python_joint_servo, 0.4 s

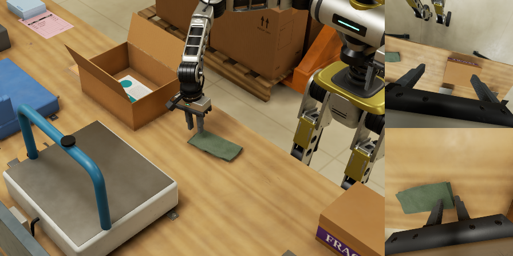R joints 87 41 -107 76 -81 69 22, 515 -241 44, -3 12 -99, 19 -97 -12, 29. L joints 134 62 -98 110 121 -111 53, 340 276 375, 0 0 -100, 0 100 0, 110. Torso joints 469. Camera 1447 731 1234, -51 -54 -66, -73 69 0
right.servo_j([1.515, 0.722, -1.862, 1.332, -1.416, 1.199, 0.377])
right.gripper.move(0.029)
left.servo_j([2.336, 1.082, -1.712, 1.920, 2.110, -1.941, 0.918])
left.gripper.move(0.110)
torso.move(0.469)

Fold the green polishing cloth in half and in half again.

right.servo_j([1.454, 0.693, -1.867, 1.272, -1.428, 1.149, 0.348])
